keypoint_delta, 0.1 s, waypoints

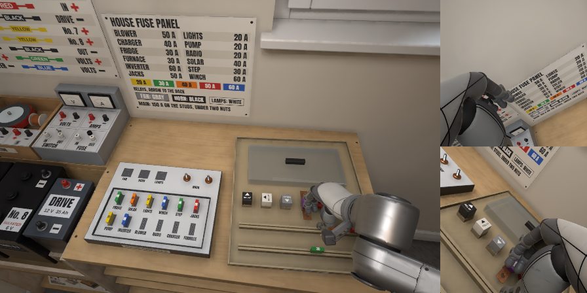R 219 612 288, 0 100 0, -20 0 98, 27, tips 15 29 134, 25 72 136, 7 72 136, -11 43 71. L -245 91 437, 0 100 0, -2 0 -100, 104, tips 9 10 133, 25 -112 135, 7 -113 135, -11 -113 131. Base. Camera 711, -2 76 65, 100 3 0

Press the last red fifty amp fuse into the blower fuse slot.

R570500499493500501507500503t501500500i500500500m500500500r500501500 L500500500500501501499500501 B500501500
